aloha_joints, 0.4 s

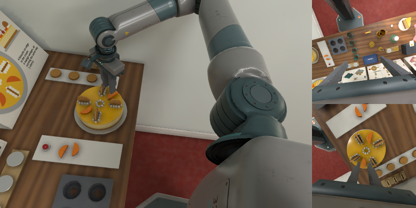R joints 89 83 -105 120 -98 76 -19, 435 -484 137, 0 1 -100, 84 -54 0, 29. L joints 96 43 -62 119 -69 115 -98, 475 214 433, 0 0 -100, 0 100 0, 128. Torso joints 775. Base. Camera 245 -4 801, -1 -56 -83, -98 -17 13
[1.677, 0.746, -1.089, 2.080, -1.207, 2.004, -1.706, 1.00, 1.561, 1.445, -1.837, 2.096, -1.712, 1.326, -0.336, 0.22, 0.775, 0.000, 0.000, 0.000]

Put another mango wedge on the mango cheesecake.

[1.678, 0.746, -1.088, 2.079, -1.206, 2.005, -1.707, 1.00, 1.572, 1.236, -1.844, 2.116, -1.712, 1.335, -0.273, 0.22, 0.774, 0.000, 0.000, 0.000]
